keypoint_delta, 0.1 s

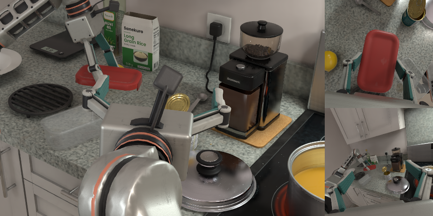R 3 331 638, 10 7 99, 99 6 -11, 144. L -133 606 1246, 36 93 -8, -20 -1 -98, 97. Camera 720, 1 49 87, 100 -2 0

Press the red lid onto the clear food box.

R500500500495499500504500499 L468501476529498522480502507
